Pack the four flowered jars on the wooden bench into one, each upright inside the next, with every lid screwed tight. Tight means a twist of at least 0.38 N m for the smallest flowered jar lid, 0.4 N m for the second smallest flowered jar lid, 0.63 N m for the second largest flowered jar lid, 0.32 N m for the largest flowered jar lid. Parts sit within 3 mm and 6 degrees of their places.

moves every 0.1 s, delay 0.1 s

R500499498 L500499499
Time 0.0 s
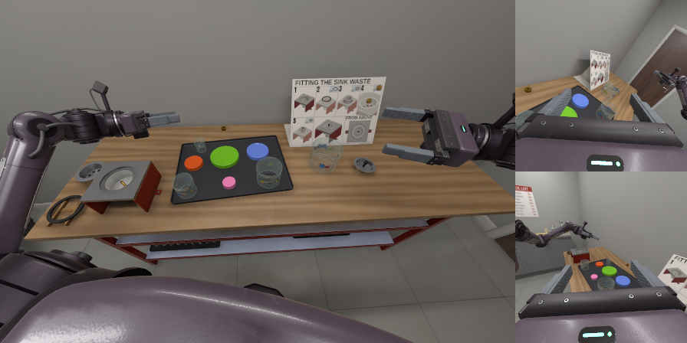C550 R568558323407507537536490593110e622586229 L440574361588514546547459422110e381588256

R500497498 L500497498
R500491499e500491501 L500491498e500491501
R500483499e500482501 L500483499e500482501
R500477498e500478502 L500476499e499477502
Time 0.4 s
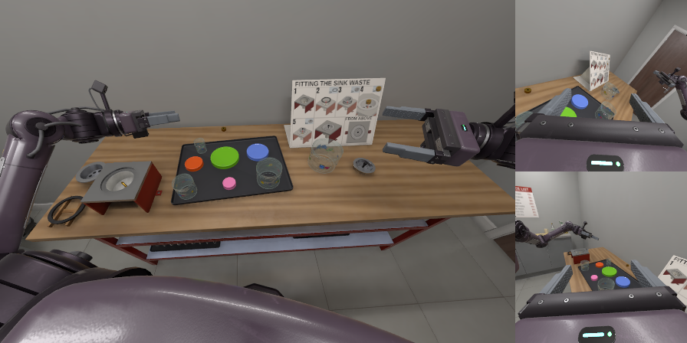C550 R568557324407507537537490593110e622587229 L439574361588514546547459422110e381589256

R500475498e500478503 L500474498e499477502
R500476498e500478503 L501476498e499478502
R500478498e500479502 L501478499e500478502
R501480499e500479501 L500479499e500479501
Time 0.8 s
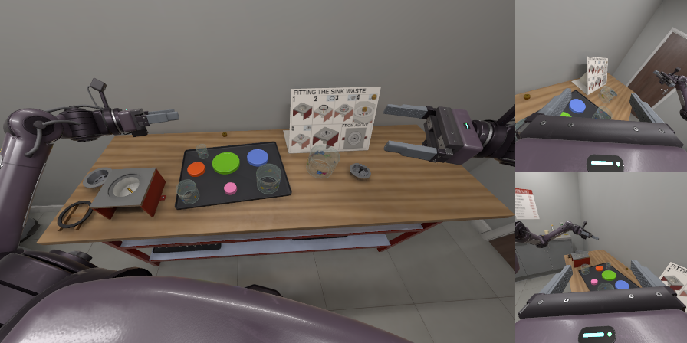C550 R568556323407507537536490593110e622586229 L440572361588514546547459422110e381589256

R501480499e500479501 L500480498e500479501
R500480498e500479501 L500480498e500479501
R500484498e500481499 L500483498e500480500
R500491498e499487499 L500490498e500486500
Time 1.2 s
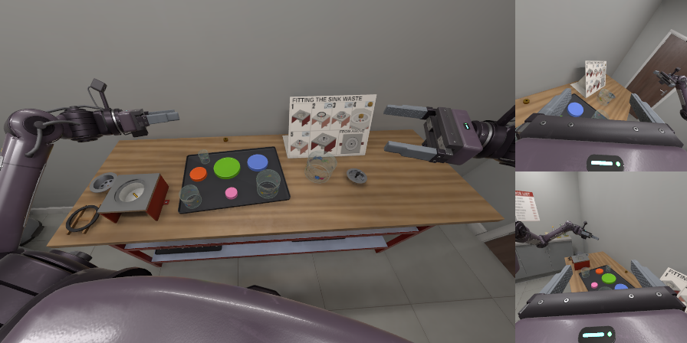C550 R568556323407507537536490593110e622586229 L440573361588514546547459422110e381589256

hold
L500500499
hold
hold
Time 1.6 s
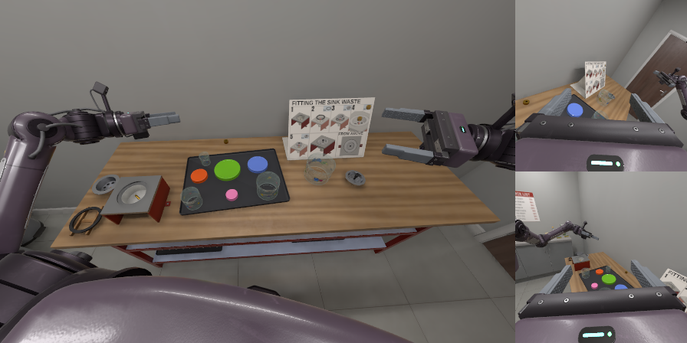C550 R568558323407507537536490593110e622586228 L439574361588514546547459422110e381588256

hold
B501504501
B505514505
B509527509
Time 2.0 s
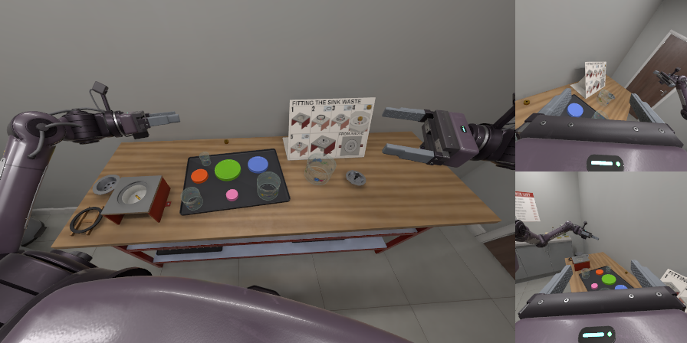C550 R568558324407507537537490592110e620586230 L439574361588514546547460422110e379588257

B513539513
B515547516
B517552517
B517553517
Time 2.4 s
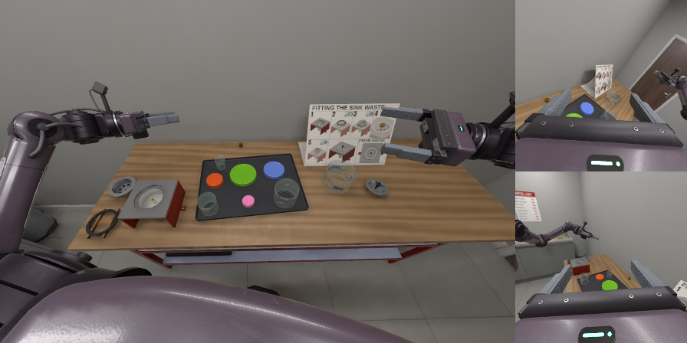C550 R568558324407507537536490593110e622586229 L439575361588514546547459422110e381588256

B516549516
B513541514
B510531511
B506518507
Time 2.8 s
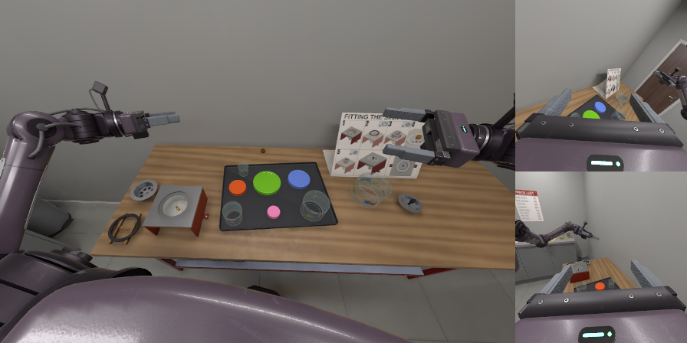C551 R569558323407508537536490593110e625586226 L440575360588514546547459422110e384588254

hold
hold
hold
hold
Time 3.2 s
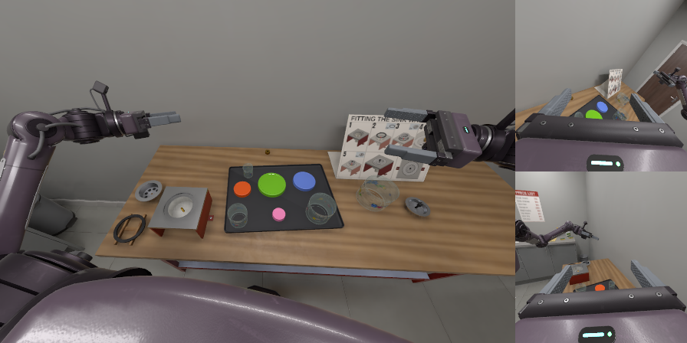C550 R569558323407507537537490593110e622586228 L440574360588514546547460422110e381588256

hold
hold
hold
hold
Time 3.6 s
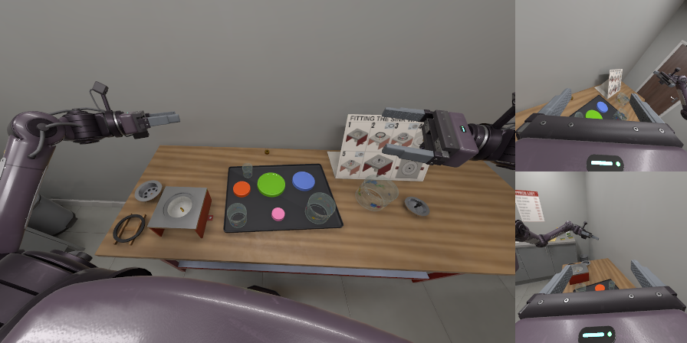C550 R568558323407507537536490593110e623586228 L440574361588514546547459422110e381588256

hold
L510507495496499501462
L519518492490498502500
L529529488484497503500
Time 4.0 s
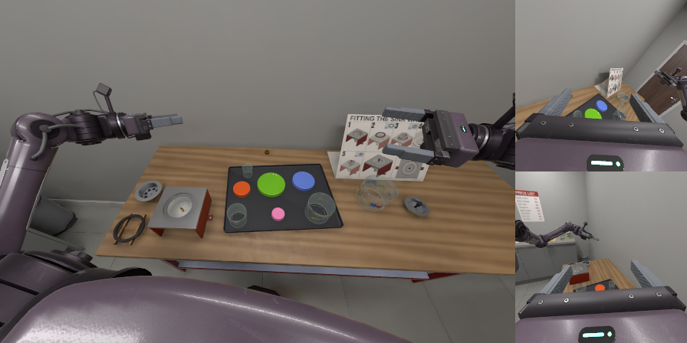C550 R568558323407507537536490593110e622586229 L443578359587519546549454426110e381589255

L536536485478496504500
L540539483474493505500
L540540483472491506500
L539540483471489507500
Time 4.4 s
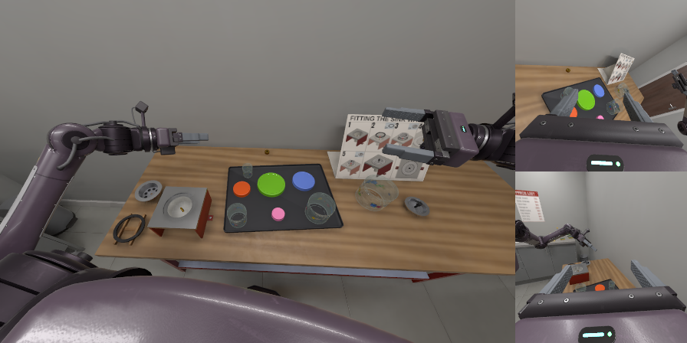C550 R568558323407507537536490593110e622586229 L461596353580542542559435453072e382590256

L537539483471487507500
L535537483471485508500e505492533
L533536483472484508500e516502540
L533536484474482509500e523506544
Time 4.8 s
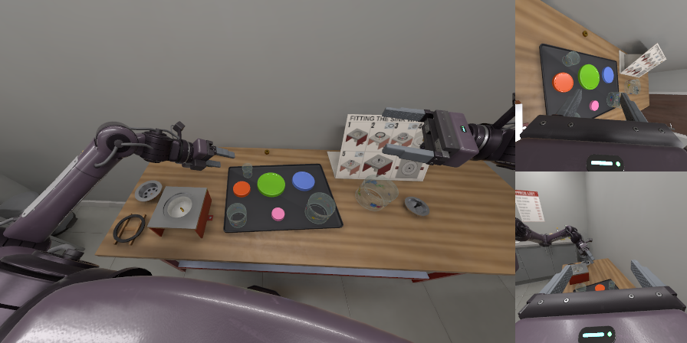C550 R568558323407507537536490593110e622586229 L476613346565568534573431499072e385588270

L533536483475481510500e529504548
L533535483476479511500e535501550
L533535482477478511500e542499550
L533534482480478512500e545494548
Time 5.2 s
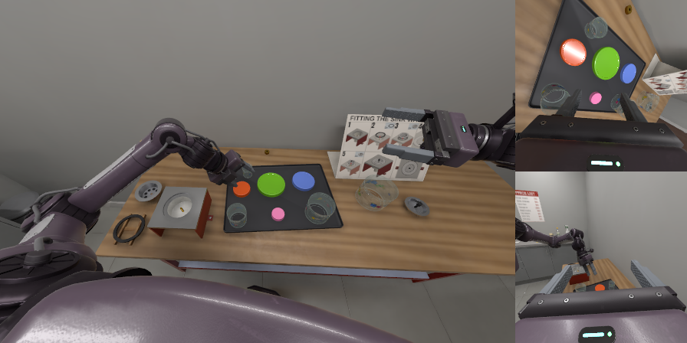C550 R568558323407507537536490593110e622586228 L491629339543587522575452545072e400589290

L533533483482478512500e547483547
L533535482484477513500e552475545
L534537481485476514500e560476539
L534536482488478514500e567482529
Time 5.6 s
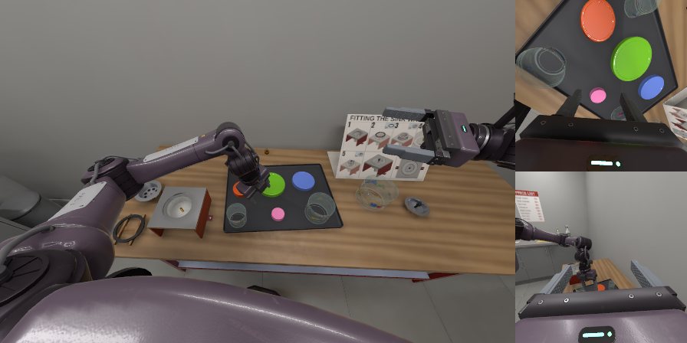C550 R568558323407507537536490593110e622586228 L504643333522597511563477575072e416582305

L533535482490480513500e569489518
L529529484493484510500e559493509
L522522488496489507500e545492504
L512515493498494504500e528492502
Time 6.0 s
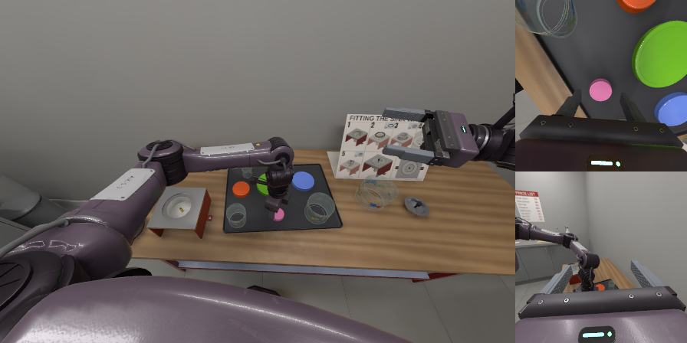C550 R568558323407507537537490593110e621586228 L519659326500600501540499592072e447575315

L503511497e512495501
L499506499e503498500
L498501499500500499500
hold
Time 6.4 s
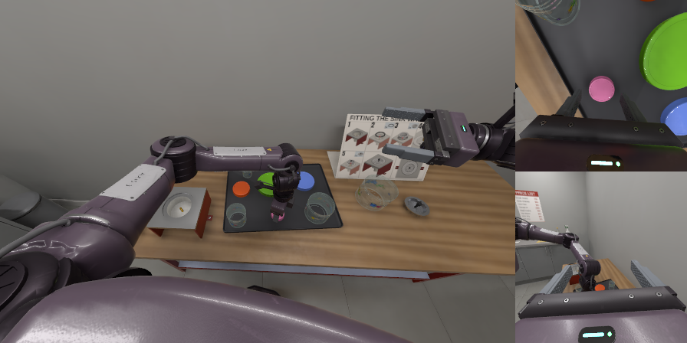C550 R568558323407507537536490593110e621586228 L520662325499600500538500592072e451574315

hold
hold
hold
hold
L498499499
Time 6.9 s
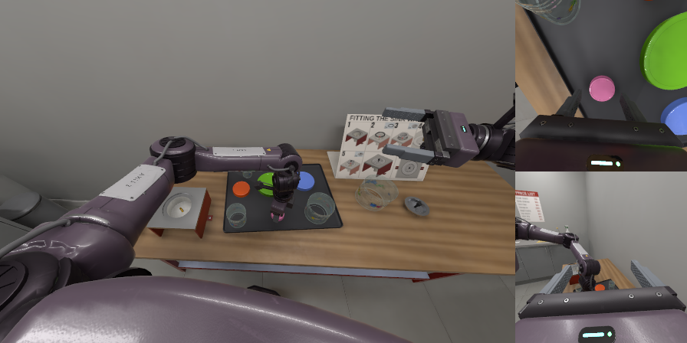C550 R568558323407507537536490593110e621586228 L520662325500600500538500592072e450574315

hold
L498499499
hold
hold
L498503500
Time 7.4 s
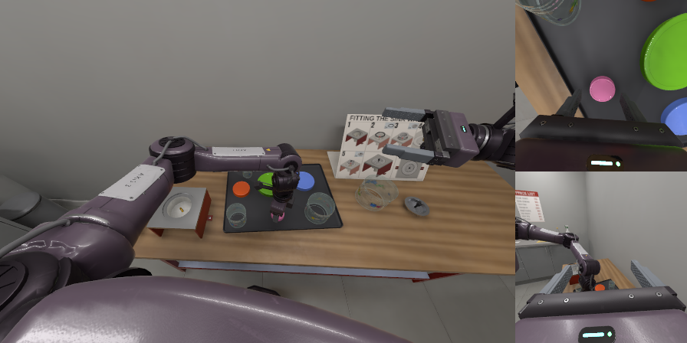C550 R568558323407507537536490593110e621586228 L520662325500600500538500592072e450574315

L498508501e504499500
L498509501e505496501
L499507500e505496501
L499505499e503498500
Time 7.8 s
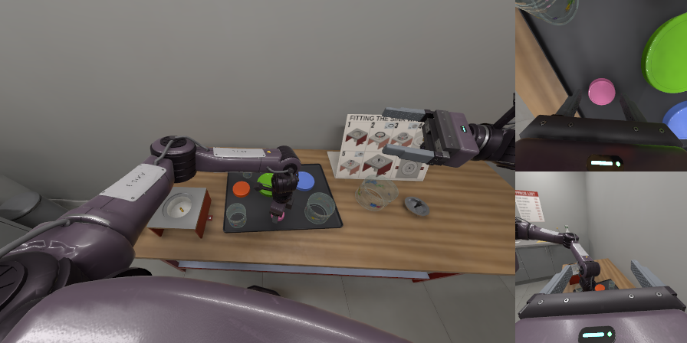C550 R568558323407507537536490593110e621586228 L520665326500600500538500592072e451573315

L499503499e503498500
L498502499e503498500
Le502499500
hold
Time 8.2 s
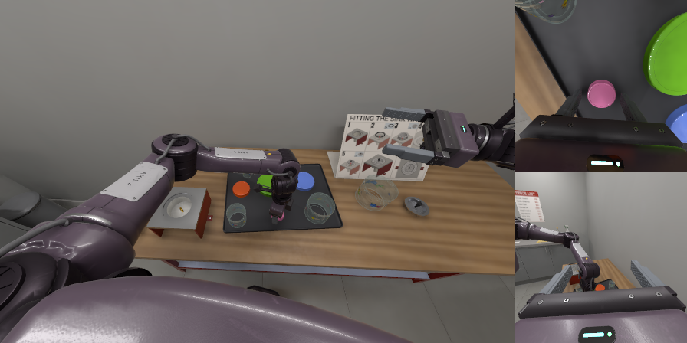C550 R568558323407507537536490593110e621586228 L520667326500600500538500592072e451573315

L499499499500500500460
L499499499500500500460
L499499499500500500460
L499499500500500500460
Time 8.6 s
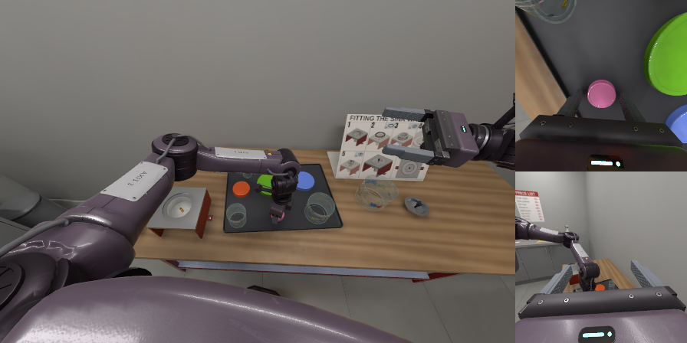C550 R568558323407507537536490593110e621586228 L520667326500600500538500592063e451572315

L499499500500500500460
L499499499500500500490
L499499499500500500490
L499499499501500499490
hold
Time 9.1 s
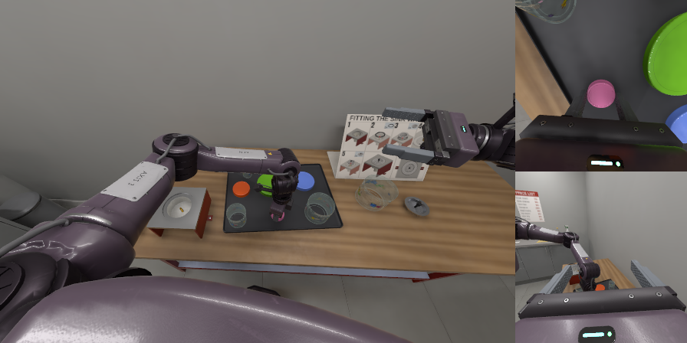C550 R568558323407507537536490593110e621586228 L520667326500600500538500592052e451572315

L498500499500500500500
hold
hold
hold
R497486500499501499500 L499489500501499499500
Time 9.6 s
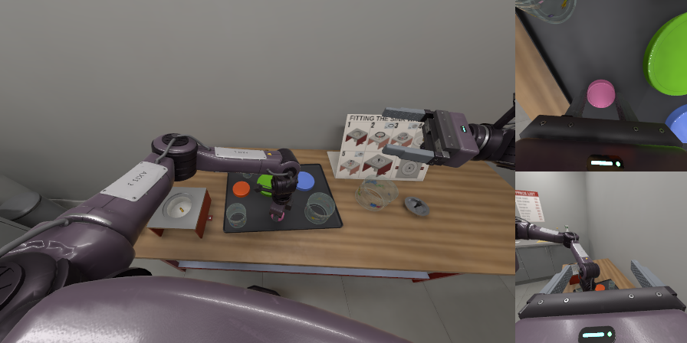C550 R568558323407507537536490593110e621586228 L520667326500600500538500592052e451572315

R494474501499501499466 L497478504504497498500e491486504
R487476504499502498500 L490474517508493495500e479482505
R479488509498502498500 L483475530512488492500e466485503
R470508514497503498500 L477478541515484488500e456490499
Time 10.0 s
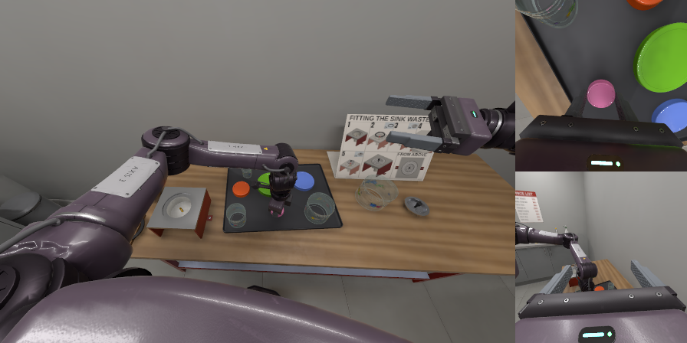C550 R565550325408509539538490592110e621583232 L518659329503600507533492594052e446568317

R464528518497504497500 L474482547515481487500
R464541518497505497500 L472486548509480489500
R466547518496505496500 L471488547502479491500
R468550517495506496500 L471491546494479496500
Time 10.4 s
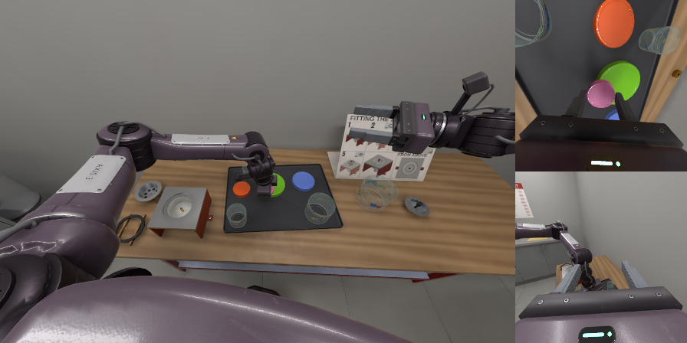C550 R550563333412516544543494590076e617590237 L506651352515594529498471596052e425565314

R469549517496507496500e484521506 L470493543488480500500
R472546515496507497500 L473494536485483503500e526489508
R474541513496506497500 L475495531484486506500e541483509
R474541513497506497500 L478494526486488506500e549482508
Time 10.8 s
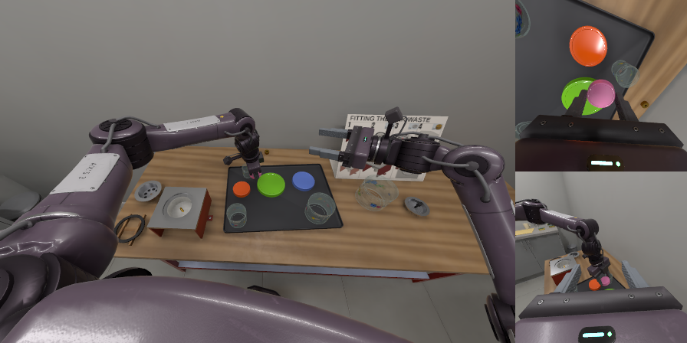C551 R538582340416523550550497586076e612597239 L495648368510598517473486595052e430562316

R473544515497507497500 L481494522490490505500e552488505
R470548516496508496500e479518508 L485496518493494504500e550496500
R468549516496508496500e477523510 L492503508497497502500
R468551517497508497500 L497504502
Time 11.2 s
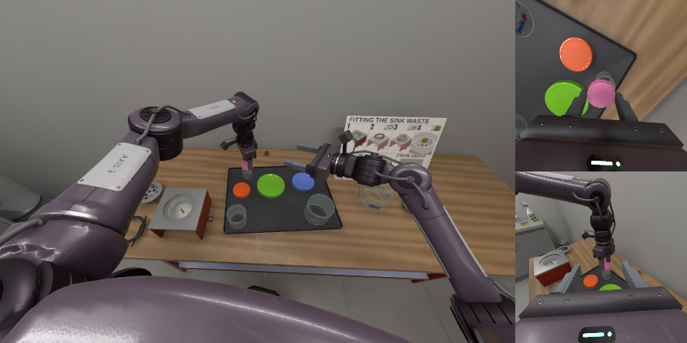C550 R526602347423530556559499581076e604605241 L487648379501600500460501592052e449557318

R468549518497509497500 L498502498
R468550518497509497500
R469550519498508498500
R471550520498508498500
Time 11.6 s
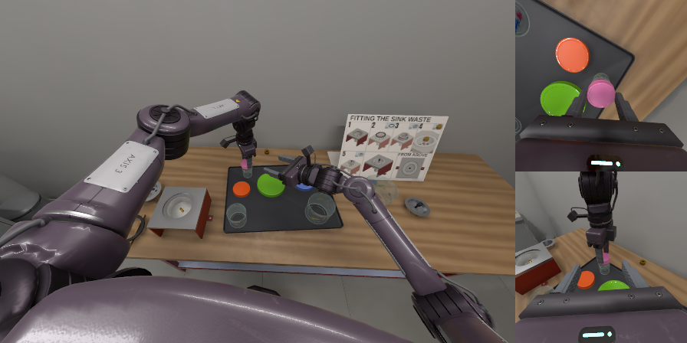C551 R511624356432536564568500573076e592612244 L487648380500600500459500591052e451557318

R472550522498508498500e462511513
R473548523499507498500e460508516
R475545522499506499500e465501520
R480537520500505499500e473494524
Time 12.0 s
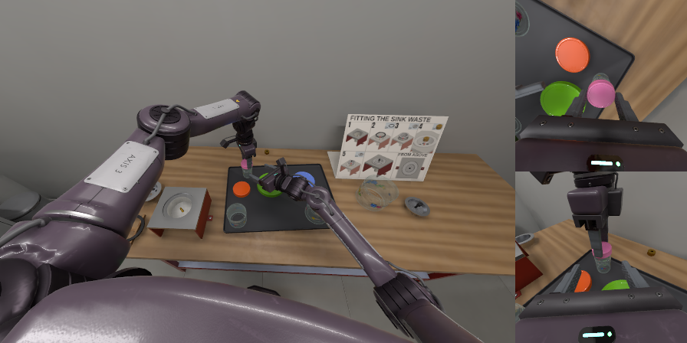C551 R498646366440539569576500565076e576617250 L487648380500600500459500591052e451557318

R487527516500504499500
R494516510
R498507504
hold
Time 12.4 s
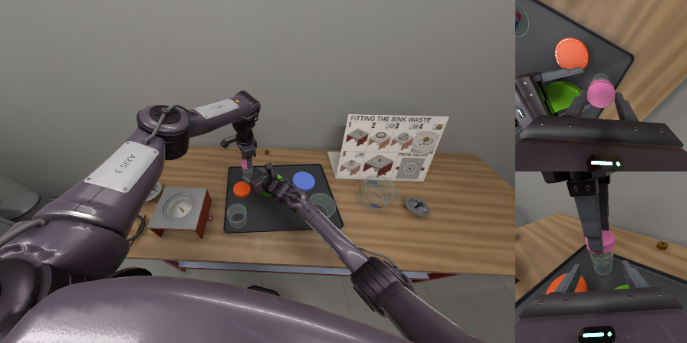C551 R492659373444541572579500561076e567615257 L487648380500600500459500591052e452557317

hold
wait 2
L500499497
R501499498 L500499496
R501498498 L500499496
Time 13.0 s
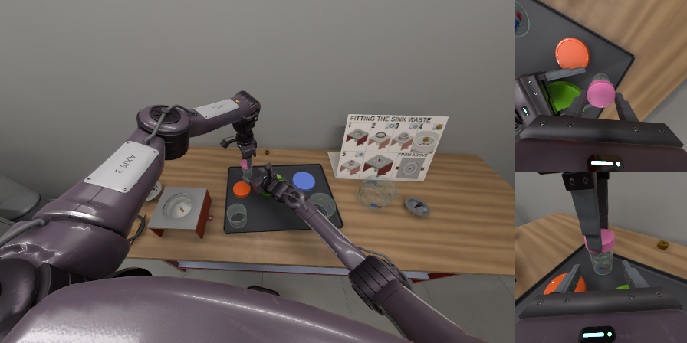C551 R492659373444541572579500561076e567615257 L487648379500600500459500591052e451557317

hold
hold
R499501502
R496503506500501500500
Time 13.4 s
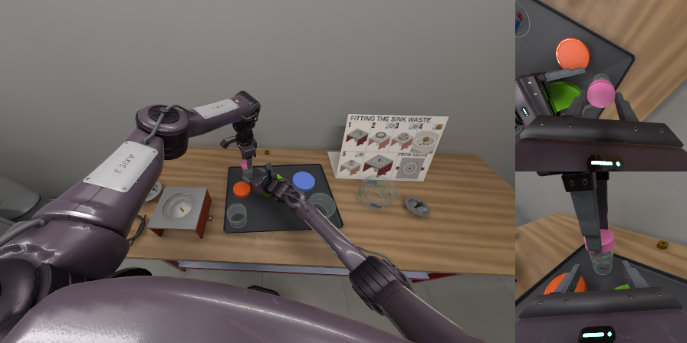C551 R491660374444541572579500561076e566615258 L487648379500600500459500591052e451557318

R493504509e489492515
R493504510e490489518
R494504509e489489516
R494503507
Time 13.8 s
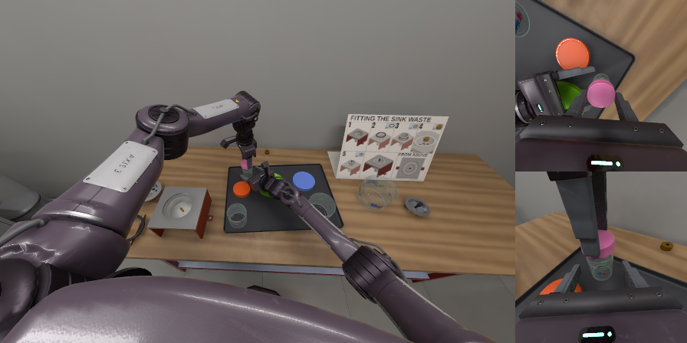C551 R489662378445541573580500561076e563612262 L487648379500600500459500591052e451557317

R496502505
R497501502
hold
hold
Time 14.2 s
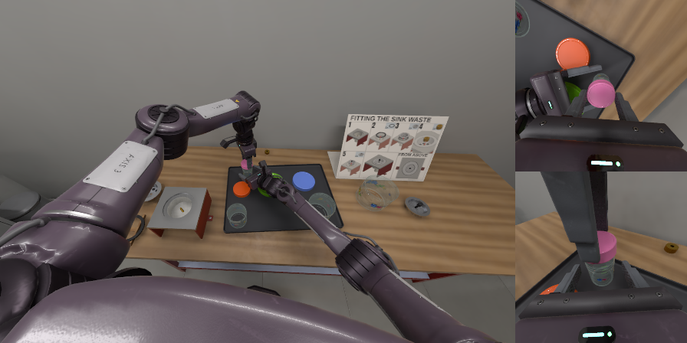C551 R487663381445541573580500561076e559610266 L487648379500600500459500591052e451557317

R501499498500500500460
R501499498500500500460
R501499498500500500460
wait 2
R501499499500500500460
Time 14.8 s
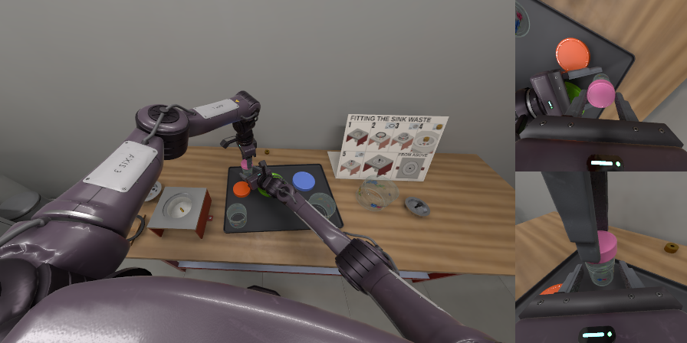C551 R487663380445541573580500561052e559610266 L487648379500600500459500591052e451557317

R501499499500500500460
R500498498500500500490
R500498498500500500490
R501499498500500500490
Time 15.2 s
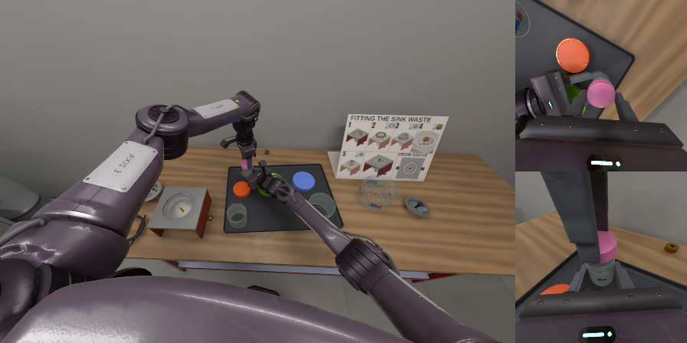C551 R487663380445541573580500561046e559610266 L487648379500600500459500591052e451557317

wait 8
R500498498 L500500497
L501502498
L501504498
L500505497
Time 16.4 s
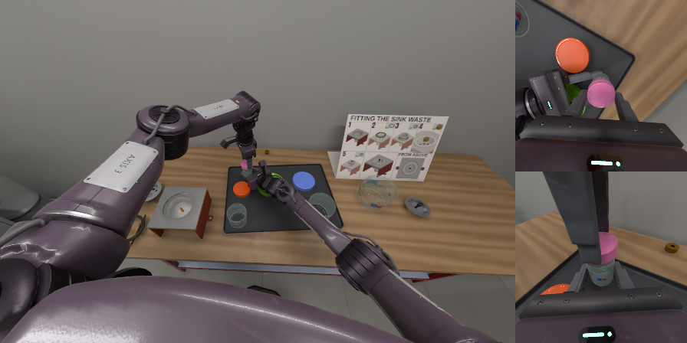C551 R487663380445541573580500561046e559610266 L487649379500600500459500591052e452557317

L500505497
L500504497
L500504497
L500507497
